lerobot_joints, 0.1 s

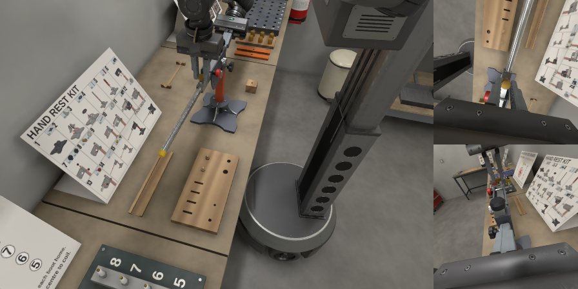R joints 42 49 -80 126 -16 -14 -130, 383 -53 264, 22 88 -42, 97 -24 0, 0. L joints 107 18 -120 121 -60 1 -93, 428 142 301, 0 -2 -100, 98 -21 0, 18. Torso joints 943. Base. Camera 329 782 771, 5 -64 -77, -100 -9 1
{"right_j1.pos": 41.5, "right_j2.pos": 49.3, "right_j3.pos": -80.2, "right_j4.pos": 126.3, "right_j5.pos": -16.1, "right_j6.pos": -13.6, "right_j7.pos": -129.5, "right_grip.pos": 0, "left_j1.pos": 106.6, "left_j2.pos": 18.4, "left_j3.pos": -120.2, "left_j4.pos": 121.3, "left_j5.pos": -59.5, "left_j6.pos": 1.3, "left_j7.pos": -93.4, "left_grip.pos": 17, "t1.pos": 943.0, "forward.pos": 0.0, "left.pos": 0.0, "turn_left.pos": 0.0}

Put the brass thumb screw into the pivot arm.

{"right_j1.pos": 41.9, "right_j2.pos": 49.3, "right_j3.pos": -80.1, "right_j4.pos": 126.7, "right_j5.pos": -16.4, "right_j6.pos": -13.8, "right_j7.pos": -129.0, "right_grip.pos": 0, "left_j1.pos": 107.9, "left_j2.pos": 17.8, "left_j3.pos": -121.5, "left_j4.pos": 121.2, "left_j5.pos": -58.2, "left_j6.pos": 2.2, "left_j7.pos": -113.6, "left_grip.pos": 12, "t1.pos": 939.8, "forward.pos": 0.2, "left.pos": 0.0, "turn_left.pos": 0.0}
